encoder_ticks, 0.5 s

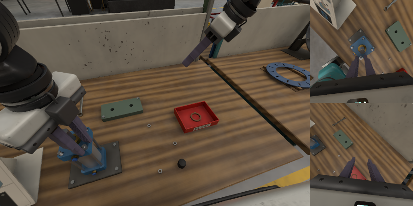R joints 123 57 -109 99 -69 67 -6, 539 -226 258, 35 35 -87, 70 -71 0, 50. L joints 138 36 -118 128 123 -72 142, 314 130 194, 0 0 -100, 90 -43 0, 21. Torso joints 365. Base. Camera 147 -16 492, 66 -14 -74, -20 -98 0
3447,2702,806,3175,1267,2806,1985,50,3613,2452,709,3501,3447,1231,3660,21,365,0,0,2048

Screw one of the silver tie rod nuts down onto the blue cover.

3448,2701,807,3174,1268,2806,1985,50,3629,2442,684,3504,3454,1253,3805,4,365,0,0,2048
